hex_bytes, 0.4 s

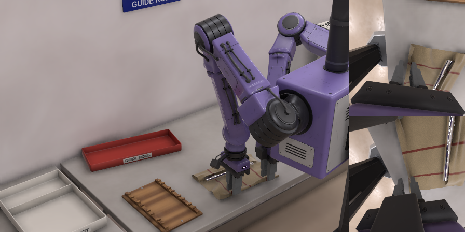R 295 984 1450, 0 100 0, -51 -1 86, 20. L 172 985 1374, 0 100 1, -51 0 86, 20. Base. Camera 1815, -1 46 89, 100 2 0

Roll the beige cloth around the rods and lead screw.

7FC9BF69C800800800BE47FB9C069E800800800BAC800800800
